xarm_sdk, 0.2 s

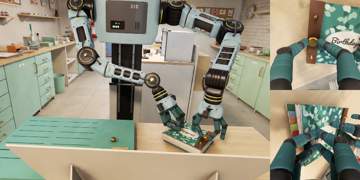R 385 239 46, 39 51 -77, 47 61 64, 0, tips 18 0 127, 19 7 132, -19 8 133, -19 1 128. L 444 335 56, 0 0 -100, -58 -81 0, 13, tips 19 11 131, 19 -19 134, -19 -56 131, -19 56 131. Base. Camera 1062 40 441, -94 2 -33, 0 100 4
right.set_servo_cartesian([384.6, 239.5, 46.2, 140.3, 0.1, 142.4])
right.set_gripper_position(0)
right.move_thumb(18.2, -0.2, 127.0)
right.move_index(18.6, 7.3, 132.4)
right.move_middle(-18.6, 8.4, 132.9)
right.move_ring(-18.6, 0.7, 127.8)
left.set_servo_cartesian([444.0, 334.7, 56.3, 180.0, 0.3, -35.5])
left.set_gripper_position(100)
left.move_thumb(19.4, 10.8, 130.7)
left.move_index(18.6, -18.5, 134.3)
left.move_middle(-18.6, -56.0, 131.2)
left.move_ring(-18.6, 55.6, 131.1)
base.move(0.0, 0.0, 0.0)

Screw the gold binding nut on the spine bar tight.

right.set_servo_cartesian([385.2, 239.2, 44.1, 140.4, 0.1, 142.3])
right.set_gripper_position(2)
right.move_thumb(18.4, 16.0, 117.2)
right.move_index(18.6, -29.1, 105.2)
right.move_middle(-18.6, -29.3, 104.6)
right.move_ring(-18.6, 27.8, 107.6)
left.set_servo_cartesian([446.5, 337.2, 56.4, 179.9, 0.3, -41.5])
left.set_gripper_position(0)
left.move_thumb(19.1, -5.0, 122.6)
left.move_index(18.6, -7.2, 131.4)
left.move_middle(-18.6, -56.0, 131.5)
left.move_ring(-18.6, 55.1, 131.2)
base.move(0.1, 0.1, 0.0)
